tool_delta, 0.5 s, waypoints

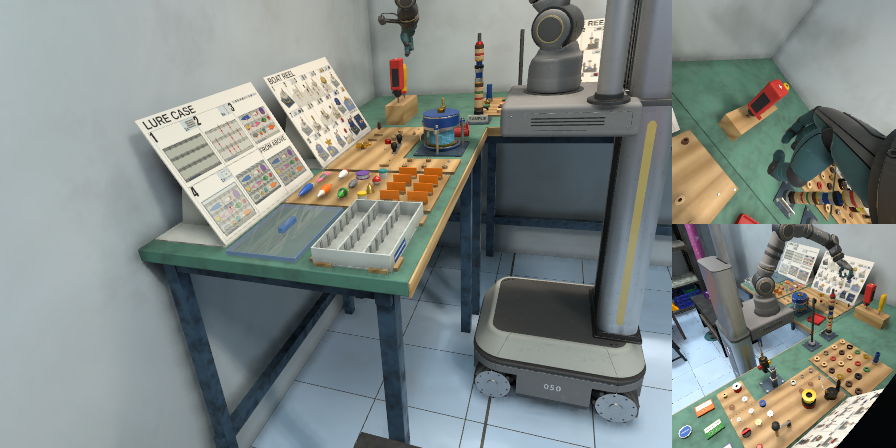R 218 180 1646, 0 100 -1, 24 1 97, 6, tips 15 26 90, 15 53 92, 5 36 62. Base. Camera 1223, -5 42 91, 99 11 0

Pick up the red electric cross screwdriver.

R559633501499501520499t500499500i500500500m500500500 B500500500
